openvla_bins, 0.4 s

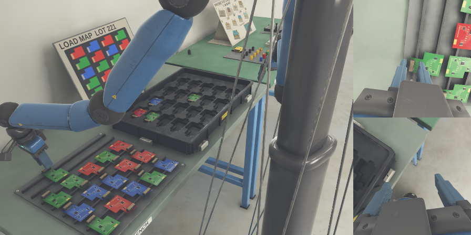R 419 -178 1463, -4 56 83, 98 -14 14, 94. L -445 152 1114, 19 72 67, 81 27 -52, 25. Base. Camera 729, -4 -86 -51

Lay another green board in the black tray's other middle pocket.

128 128 128 128 128 128 255 128 138 134 128 128 128 67 128 128 128
